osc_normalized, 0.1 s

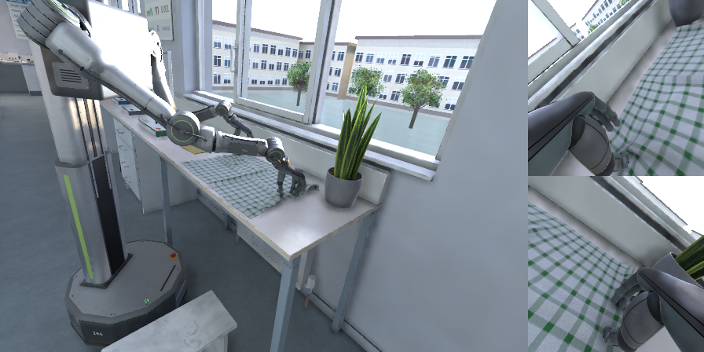R 802 -8 869, 1 1 -100, 77 64 1, 44, tips 18 25 148, 25 86 149, 5 87 149, -15 88 145, -33 90 130. L 537 411 918, 1 0 -100, -96 -29 -1, 48, tips 17 -23 147, 25 -88 149, 5 -88 149, -15 -89 145, -33 -89 130. Camera 738 -1000 1380, -4 91 -41, 99 8 9

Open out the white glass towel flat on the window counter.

[0.000, 0.000, 0.000, 0.000, 0.000, 0.000, 0.23, 0.000, 0.000, 0.000, 0.000, 0.000, 0.000, 0.000, 0.000, 0.000, 0.000, 0.000, 0.000, 0.000, 0.000, 0.000, -0.005, -0.006, -0.006, -0.001, 0.016, 0.103, 0.17, 0.000, -0.010, -0.001, 0.000, 0.000, 0.000, 0.000, 0.000, 0.000, 0.000, 0.000, 0.000, 0.000, 0.000, 0.000]
